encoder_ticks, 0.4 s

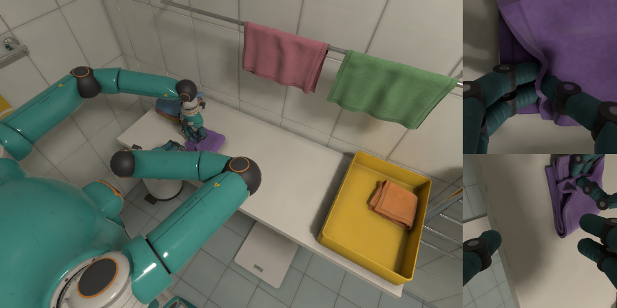R joints 97 33 -81 131 -136 99 -62, 403 19 956, 66 10 -75, 75 -5 65, 66, tips 0 -42 146, 12 41 147, -12 41 147. L joints 100 35 -86 71 -84 78 -30, 556 61 893, 1 0 -100, 8 -100 1, 0, tips 0 8 144, 12 -8 145, -12 -9 145. Torso joints 464. Base. Camera 101 -459 1667, 48 37 -79, 58 -81 -2
3153,2421,1131,3542,500,3175,1346,66,0,-42,146,12,41,147,-12,41,147,3190,2451,1073,2857,1091,2939,1711,0,0,8,144,12,-8,145,-12,-9,145,464,0,0,2048

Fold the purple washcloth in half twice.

3153,2421,1131,3542,500,3175,1346,66,0,-42,146,12,41,147,-12,40,147,3197,2455,1077,2857,1096,2947,1708,0,0,1,141,12,-3,143,-12,-3,143,464,0,0,2048
